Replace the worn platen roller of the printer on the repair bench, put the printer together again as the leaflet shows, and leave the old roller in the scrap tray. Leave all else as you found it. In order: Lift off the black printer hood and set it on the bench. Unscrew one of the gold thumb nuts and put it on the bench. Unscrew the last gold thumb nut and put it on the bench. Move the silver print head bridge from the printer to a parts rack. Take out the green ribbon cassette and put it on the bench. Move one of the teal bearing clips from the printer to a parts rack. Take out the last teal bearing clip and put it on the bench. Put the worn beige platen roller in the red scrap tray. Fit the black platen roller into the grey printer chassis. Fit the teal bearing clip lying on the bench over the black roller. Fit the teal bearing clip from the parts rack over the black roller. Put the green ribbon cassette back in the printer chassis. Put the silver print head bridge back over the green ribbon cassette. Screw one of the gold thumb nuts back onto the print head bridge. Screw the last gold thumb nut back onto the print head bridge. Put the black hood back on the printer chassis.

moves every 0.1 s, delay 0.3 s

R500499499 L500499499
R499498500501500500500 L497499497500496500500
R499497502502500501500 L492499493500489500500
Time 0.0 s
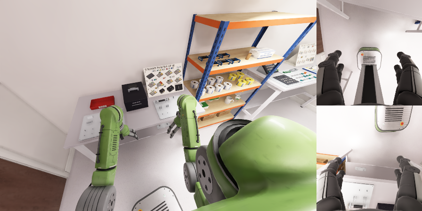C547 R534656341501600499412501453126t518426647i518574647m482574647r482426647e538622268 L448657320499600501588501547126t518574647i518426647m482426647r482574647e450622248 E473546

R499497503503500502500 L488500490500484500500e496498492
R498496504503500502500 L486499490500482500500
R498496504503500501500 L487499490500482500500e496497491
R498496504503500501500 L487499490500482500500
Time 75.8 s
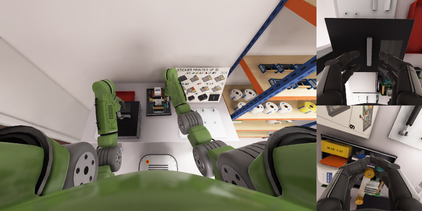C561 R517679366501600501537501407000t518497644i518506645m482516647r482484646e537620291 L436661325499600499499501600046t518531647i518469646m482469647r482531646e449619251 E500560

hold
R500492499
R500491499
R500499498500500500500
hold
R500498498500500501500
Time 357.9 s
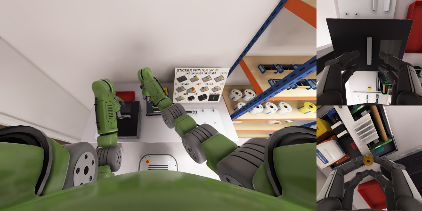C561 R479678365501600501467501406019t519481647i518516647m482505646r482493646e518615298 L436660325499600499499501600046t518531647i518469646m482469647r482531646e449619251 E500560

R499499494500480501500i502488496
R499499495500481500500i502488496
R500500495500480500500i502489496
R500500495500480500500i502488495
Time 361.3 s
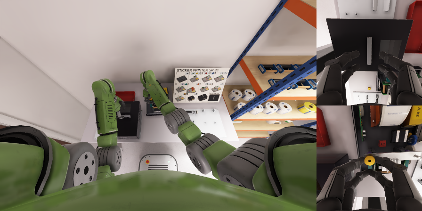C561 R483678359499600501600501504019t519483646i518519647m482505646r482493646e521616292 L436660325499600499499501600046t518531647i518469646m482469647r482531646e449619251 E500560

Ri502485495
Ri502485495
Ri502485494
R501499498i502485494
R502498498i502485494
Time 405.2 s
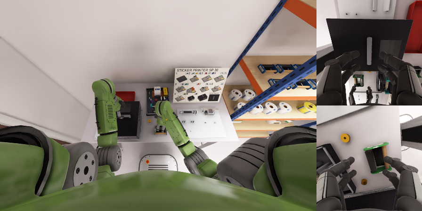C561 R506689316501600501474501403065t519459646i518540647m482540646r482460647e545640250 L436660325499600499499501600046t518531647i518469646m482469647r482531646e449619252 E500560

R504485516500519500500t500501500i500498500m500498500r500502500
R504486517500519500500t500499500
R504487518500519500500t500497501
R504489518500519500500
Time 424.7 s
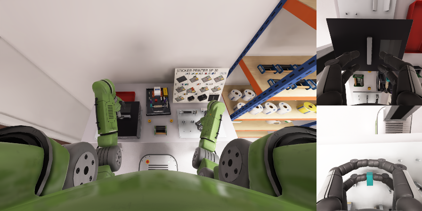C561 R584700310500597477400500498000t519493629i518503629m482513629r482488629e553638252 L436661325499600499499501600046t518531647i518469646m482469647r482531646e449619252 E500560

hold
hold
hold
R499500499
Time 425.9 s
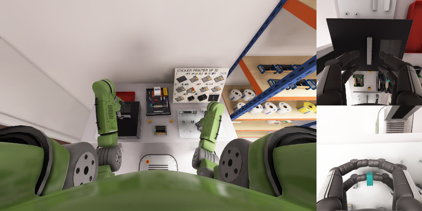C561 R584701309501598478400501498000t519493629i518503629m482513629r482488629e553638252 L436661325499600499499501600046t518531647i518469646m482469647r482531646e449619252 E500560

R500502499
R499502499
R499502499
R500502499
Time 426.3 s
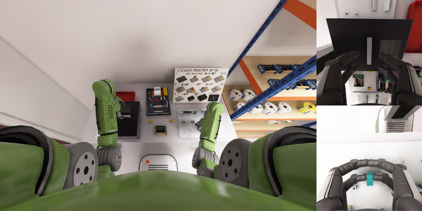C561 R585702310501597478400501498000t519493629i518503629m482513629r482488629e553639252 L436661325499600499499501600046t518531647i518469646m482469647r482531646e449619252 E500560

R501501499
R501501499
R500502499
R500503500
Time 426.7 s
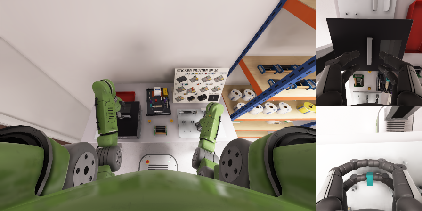C561 R584703310501597478400501498000t519493629i518503629m482513629r482488629e553639252 L436661325499600499499501600046t518531647i518469646m482469647r482531646e449619252 E500560

hold
R500502499
R499498498
hold
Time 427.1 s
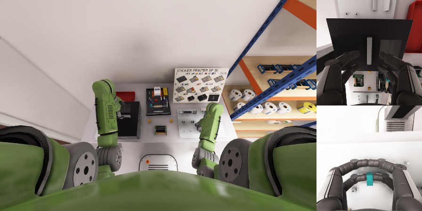C561 R585704310501598478400501498000t519493629i518503629m482514629r482488629e553639252 L436661325499600499499501600046t518531647i518469646m482469647r482531646e449619252 E500560

R500499499
hold
hold
hold
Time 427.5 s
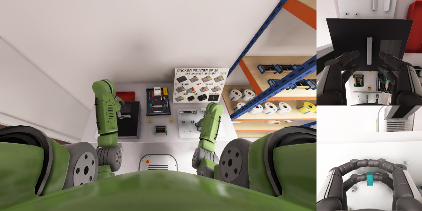C560 R585703310501598478400501498000t519493629i518503629m482514629r482488629e553639252 L436661325499600499499501600046t518531647i518469646m482469647r482531646e449619252 E500560

R499498499t499511492i500483487m500481488r500519488
Rt499502497i500496494m500490494r500509494
Rt500491501i500511501m500502500r500496500
Rt500487502i500517502m500507501r500492501
Rm500508501r500491501
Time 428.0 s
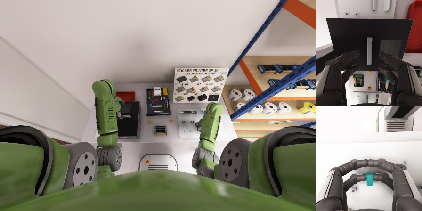C561 R584703310501598478400501498000t518493629i518503629m482513629r482488629e553639252 L436661325499600499499501600046t518531647i518469646m482469647r482531646e449619252 E500560

Rr500493501
Rt500498500r500498500
Rm500500501
Rm500499500r500501500
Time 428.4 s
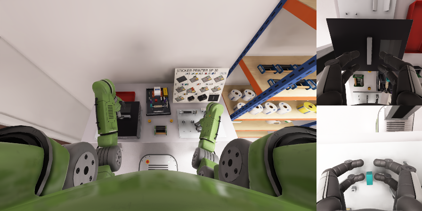C561 R584703310501598478400501498021t518481631i518518631m482520630r482480630e553639252 L436661325499600499499501600046t518531647i518469646m482469647r482531646e449619252 E500560

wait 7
R500501499
R500502499
hold
R500500499
hold
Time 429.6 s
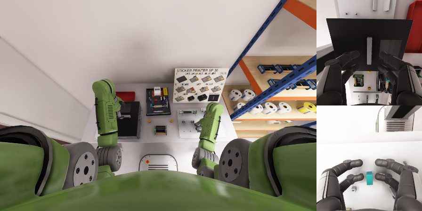C561 R584703310501598478400501498025t518479631i518520631m482520630r482480630e553639252 L436661325499600499499501600046t518531647i518469646m482469647r482531646e449619252 E500560

hold
R500496499
R499489499
R499484499501500500500
R500483500
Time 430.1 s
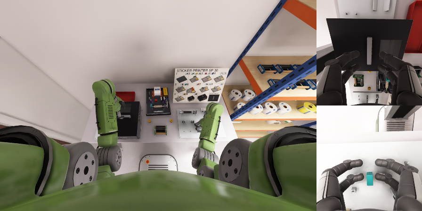C561 R585704310501598478400501498025t518479631i518520631m482520630r482480630e553639252 L436661325499600499499501600046t518531647i518469646m482469647r482531646e449619252 E500560

R500487499
hold
hold
hold
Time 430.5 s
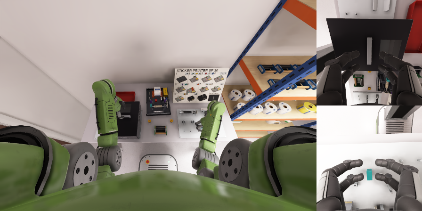C561 R585698310501598479400501498025t518479631i518520631m482520630r482480630e553638252 L436661325499600499499501600046t518531647i518469646m482469647r482531646e449619252 E500560

R497499501
R484494506
R470488512
R461485516
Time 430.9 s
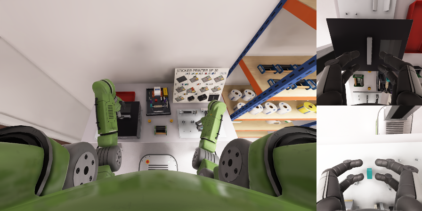C561 R584697310501598479400501498025t518479631i518520631m482520630r482480630e553638252 L436661325499600499499501600046t518531647i518469646m482469647r482531646e449619252 E500560

R459485516
R459486516
R460486516
R459486517
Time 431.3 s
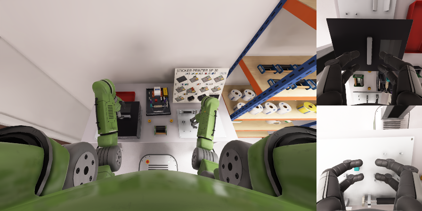C560 R572693315502598479400501498025t518479631i518520631m482520630r482480630e552637253 L436661325499600499499501600046t518531647i518469646m482469647r482531646e449619252 E500560

R458486518e495490516
R458491518
R458495517500499501500
R458498517
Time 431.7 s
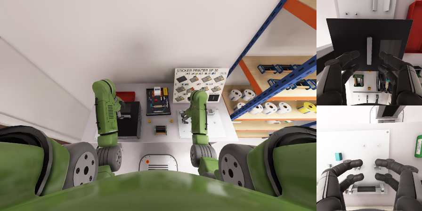C561 R555687322502598479400502498025t518479631i518520631m482520630r482480630e550635257 L436661325499600499499501600046t518531647i518469646m482469647r482531646e449619252 E500560

R459498517500499501500
R459498517501499501500
R459497516501499501500
R458497517501499501500
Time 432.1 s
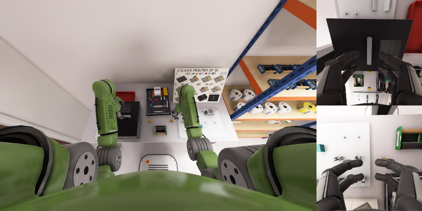C561 R538685329502598478400501497025t518479631i518520631m482520630r482480630e547633265 L436661325499600499499501600046t518531647i518469646m482469647r482531646e449619252 E500560

R459498517500498501500
R459498518
R458498519501499501500
R457498519501499501500
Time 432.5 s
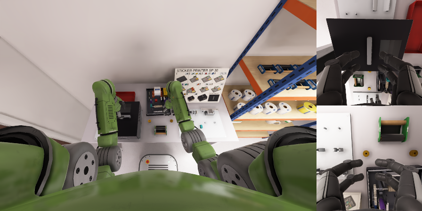C561 R521685336502598478400501495025t518479631i518520631m482520630r482480630e541632273 L436661325499600499499501600046t518531647i518469646m482469647r482531646e449619251 E500560

R458499517
R458500516501499501500
R459502514
R464508512
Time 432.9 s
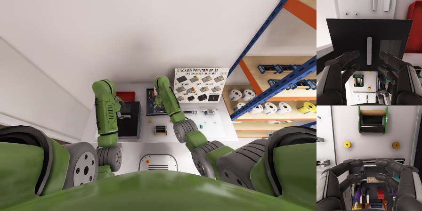C561 R503684344503597478400501493025t518479631i518520631m482520630r482480630e533628284 L436661325499600499499501600046t518531647i518469646m482469647r482531646e449619251 E500560

R473513509
R485510505
R496504502
hold
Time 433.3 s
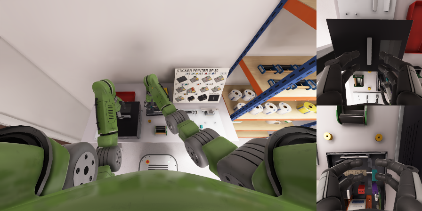C561 R487687349503597477400501492025t518479631i518520631m482520630r482480630e523622293 L436661325499600499499501600046t518531647i518469646m482469647r482531646e449619251 E500560

hold
hold
hold
hold
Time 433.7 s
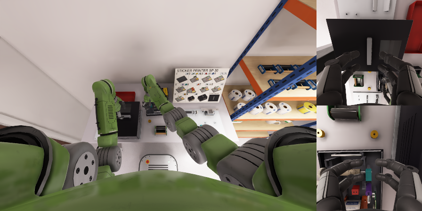C561 R484689350502598478400501493025t518479631i518520631m482520630r482480630e521620295 L436661325499600499499501600046t518531647i518469646m482469647r482531646e449619251 E500560

hold
hold
R502499499
hold
hold
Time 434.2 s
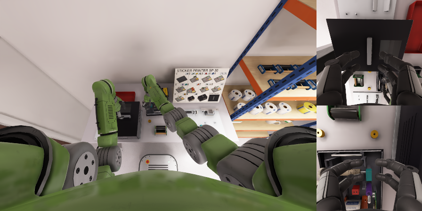C561 R484689350502598478400500493025t518479631i518520631m482520630r482480630e521620295 L436661325499600499499501600046t518531647i518469646m482469647r482531646e449619251 E500560

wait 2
R501501499
R501502499
R501503499
R501503499
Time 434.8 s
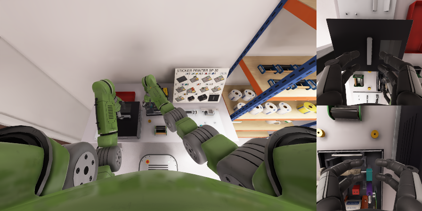C561 R485689350502598478400500493025t518479631i518520631m482520630r482480630e521620295 L436661325499600499499501600046t518531647i518469646m482469647r482531646e449619251 E500560

R501503499
R501502499
R501502499
R501503499
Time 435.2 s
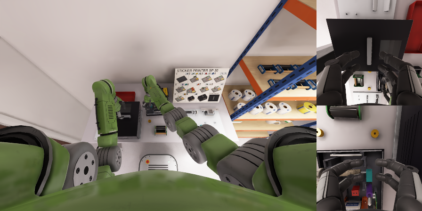C561 R485690350502598478400500493025t518479631i518520631m482520630r482480630e521620295 L436661325499600499499501600046t518531647i518469646m482469647r482531646e449619251 E500560

hold
hold
hold
Rt500505500i500495500m500495500r500505500
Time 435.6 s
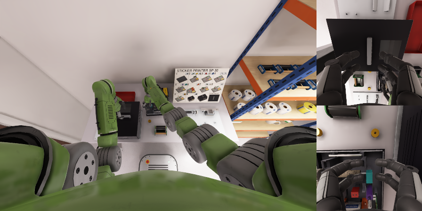C561 R485692350502598478400501493025t518479631i518520631m482520630r482480630e521620296 L436661325499600499499501600046t518531647i518469646m482469647r482531646e449619251 E500560

hold
Ri500495500m500495500r500505500
Rt500503500i500495500m500495500r500505500
Rt500498500i500495500m500495500r500505500
Ri500495500m500498500r500505500
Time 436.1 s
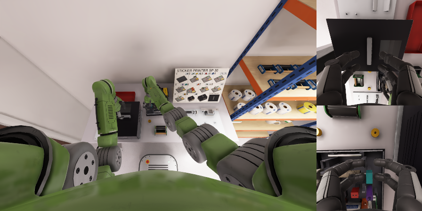C561 R485692350502598478400500493016t518484630i518516631m482516631r482484630e521620296 L436661325499600499499501600046t518531647i518469646m482469647r482531646e449619251 E500560

Ri500495500m500500499r500499500
Ri500495499
Ri500494499
Rt500503499i500497498m500496498r500505498
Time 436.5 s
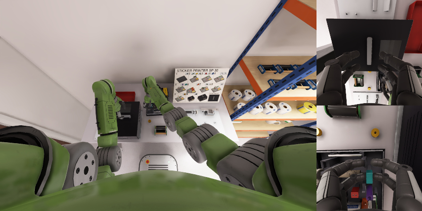C561 R485692351502598478400500493012t518482630i518511631m482514631r482486631e521620296 L436661325499600499499501600046t518531647i518469646m482469647r482531646e449619251 E500560

Rt500508497i500492494m500489495r500512494
Rt500513493i500486489m500481489r500520488
Rt500515492i500483487m500477485r500523484
R501499499t500511494i500487491
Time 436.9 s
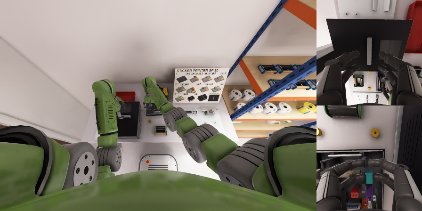C561 R485692350502598478400500493005t518484630i518505629m482514630r482486631e521620296 L436661325499600499499501600046t518531647i518469646m482469647r482531646e449619251 E500560

Ri500486490
Ri500486489
hold
hold
hold
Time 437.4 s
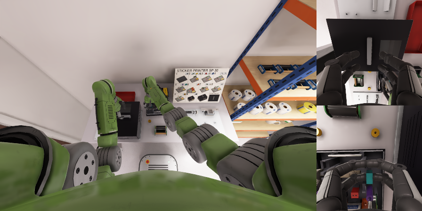C561 R485692350502598478400500493000t518490627i518501627m482513630r482487630e521620296 L436661325499600499499501600046t518531647i518469646m482469647r482531646e449619251 E500560

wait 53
R501498499
R501497499
R501496498
R501495498
R501496498
R501497499
R501497499
R501497499
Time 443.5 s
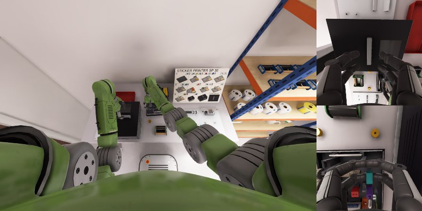C561 R485691350502598478400500493000t518490627i518501627m482513630r482487630e521620295 L436661325499600499499501600046t518531647i518469646m482469647r482531646e449619251 E500560

hold
hold
hold
hold
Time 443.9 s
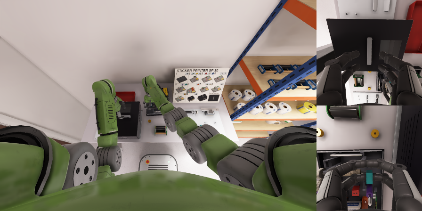C561 R485690350502598479400500493000t518490627i518501627m482513630r482487630e521620295 L436661325499600499499501600046t518531647i518469646m482469647r482531646e449619251 E500560

hold
R501499498
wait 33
R501497499
R501495499
R501495499
R501495499
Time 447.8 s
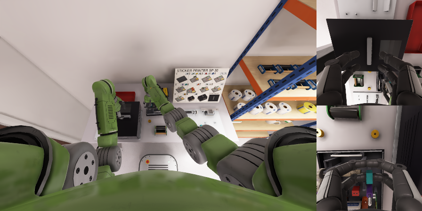C561 R485690350502598478400500493000t518490627i518501627m482513630r482487630e521620295 L436661325499600499499501600046t518531647i518469646m482469647r482531646e449619251 E500560

R501494499
R500494499
R501495499
R501495499
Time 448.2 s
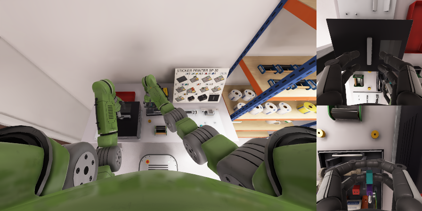C561 R485689350502598478400500492000t518490627i518501627m482513630r482487630e521620295 L436661325499600499499501600046t518531647i518469646m482469647r482531646e449619251 E500560

hold
hold
hold
hold
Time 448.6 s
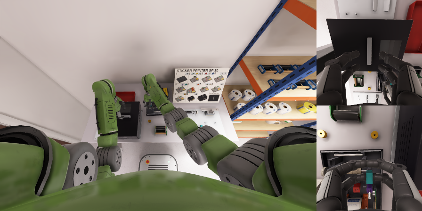C561 R485687350502598478400500493000t518490627i518501627m482513630r482487630e521620295 L436661325499600499499501600046t518531647i518469646m482469647r482531646e449619251 E500560

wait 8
R506497488
R511496477
R514497470
R515498471500501499500
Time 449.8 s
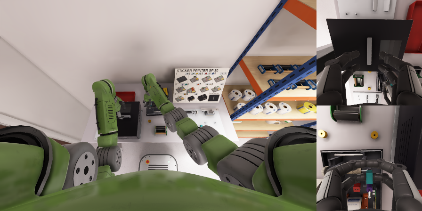C561 R485686350502598478400500493000t518490627i518501627m482513630r482487630e521620295 L436661325499600499499501600046t518531647i518469646m482469647r482531646e449619251 E500560

R516501472499502499500
R516504473499502499500
R516506474499503500500
R516507475
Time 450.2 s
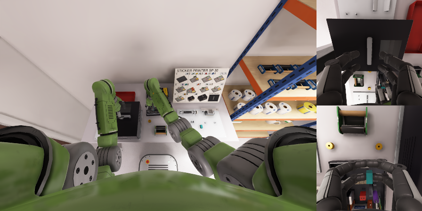C561 R490685339502598479400501494000t518490627i518501627m482513630r482487630e526628285 L436661325499600499499501600046t518531647i518469646m482469647r482531646e449619251 E500560

R517509480500502500500
R517513485
R516518492
R514523498
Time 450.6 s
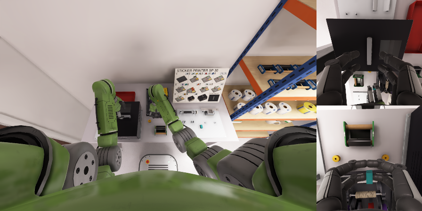C561 R497688329501598479400501497000t518490627i518501627m482513630r482487630e532633275 L436661325499600499499501600046t518531647i518469646m482469647r482531646e449619251 E500560

R509527500
R503527499500501500500
R500517498
R500506498
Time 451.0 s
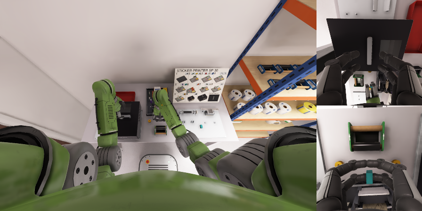C560 R503696327501598479400501498000t518490627i518501627m482513630r482487630e536637270 L436661325499600499499501600046t518531647i518469646m482469647r482531646e449619252 E500560

hold
hold
hold
hold
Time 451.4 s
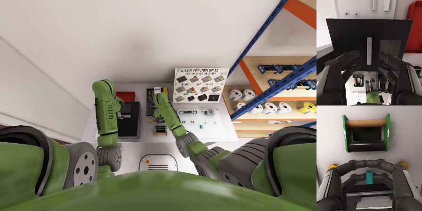C561 R503702327501598478400501499000t518490627i518501627m482513630r482487630e536638270 L436661325499600499499501600046t518531647i518469646m482469647r482531646e449619251 E500560

hold
hold
hold
R501499500
hold
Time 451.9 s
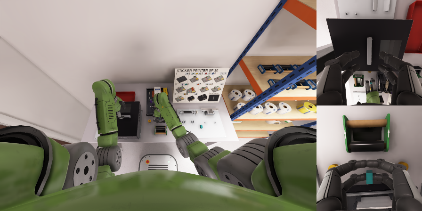C561 R503702327501598479400501498000t518490627i518501627m482513630r482487630e536638270 L436661325499600499499501600046t518531647i518469646m482469647r482531646e449619252 E500560

hold
R500500499
hold
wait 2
R501500499
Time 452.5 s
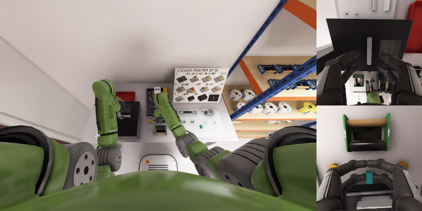C561 R503702327501598479400501498000t518490627i518501627m482513630r482487630e536638270 L436661325499600499499501600046t518531647i518469646m482469647r482531646e449619251 E500560

R501501499
R501503499
R501503499
R501503499
R501502499
R501502499
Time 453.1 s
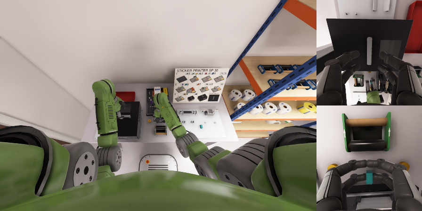C561 R503703327501598479400501498000t518490627i518501627m482513630r482487630e536638270 L436661325499600499499501600046t518531647i518469646m482469647r482531646e449619252 E500560

R500502499
R500502499
R500502500
R501503500
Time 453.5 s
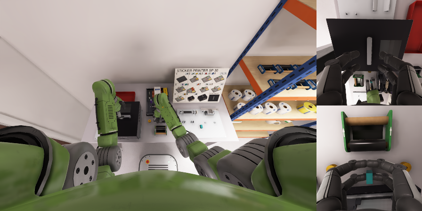C561 R503704327501598479400501498000t518490627i518501627m482513630r482487630e536639270 L436661325499600499499501600046t518531647i518469646m482469647r482531646e449619251 E500560

R501503499
R501502499
R501502499
R501502499
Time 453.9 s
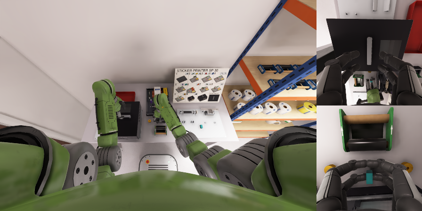C561 R503706327501598479400501498000t518490627i518501627m482513630r482487630e536639270 L436661325499600499499501600046t518531647i518469646m482469647r482531646e449619251 E500560

R500502499
R501498499
R501498499
hold
